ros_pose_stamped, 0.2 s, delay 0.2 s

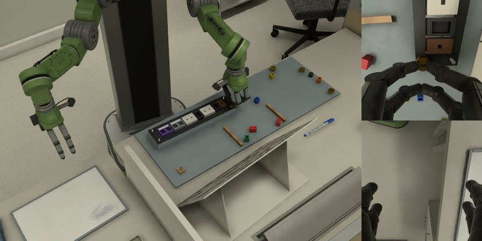R 408 -428 93, 0 0 -100, 97 25 0, 126, tips 18 -74 147, 18 74 147, -18 74 147, -18 -74 147. L 457 201 73, -4 12 -99, -99 -12 3, 8, tips 18 13 143, 18 -12 144, -18 -5 141, -18 5 142. Base. Camera 1370 -361 1129, -63 24 -74, 37 93 -2
right_pose: {position: {x: 0.4076, y: -0.4278, z: 0.0926}, orientation: {x: 0.611, y: 0.792, z: 0.001, w: 0.001}}
right_gripper: {position: 0.1261}
right_thumb: {thumb_x: 0.0184, thumb_y: -0.0738, thumb_z: 0.1467}
right_index: {index_x: 0.0184, index_y: 0.0737, index_z: 0.1467}
right_middle: {middle_x: -0.0184, middle_y: 0.0737, middle_z: 0.1467}
right_ring: {ring_x: -0.0184, ring_y: -0.0737, ring_z: 0.1467}
left_pose: {position: {x: 0.4571, y: 0.2014, z: 0.0731}, orientation: {x: -0.748, y: 0.661, z: 0.057, w: 0.033}}
left_gripper: {position: 0.0083}
left_thumb: {thumb_x: 0.0182, thumb_y: 0.0126, thumb_z: 0.1433}
left_index: {index_x: 0.0184, index_y: -0.0118, index_z: 0.1443}
left_middle: {middle_x: -0.0184, middle_y: -0.0047, middle_z: 0.1412}
left_ring: {ring_x: -0.0184, ring_y: 0.0047, ring_z: 0.1416}
base: {forward: 0.0000, left: 0.0000, turn_left: 0.000}

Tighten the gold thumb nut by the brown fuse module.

right_pose: {position: {x: 0.4066, y: -0.4283, z: 0.0921}, orientation: {x: 0.611, y: 0.792, z: 0.001, w: 0.001}}
right_index: {index_x: 0.0184, index_y: 0.0736, index_z: 0.1467}
right_middle: {middle_x: -0.0184, middle_y: 0.0736, middle_z: 0.1467}
right_ring: {ring_x: -0.0184, ring_y: -0.0736, ring_z: 0.1467}
left_pose: {position: {x: 0.4556, y: 0.2020, z: 0.0640}, orientation: {x: -0.754, y: 0.653, z: 0.058, w: 0.043}}
left_gripper: {position: 0.0000}
left_thumb: {thumb_x: 0.0181, thumb_y: 0.0151, thumb_z: 0.1447}
left_index: {index_x: 0.0184, index_y: -0.0128, index_z: 0.1438}
left_middle: {middle_x: -0.0184, middle_y: -0.0123, middle_z: 0.1443}
left_ring: {ring_x: -0.0184, ring_y: 0.0127, ring_z: 0.1442}
base: {forward: 0.0001, left: 0.0000, turn_left: 0.000}
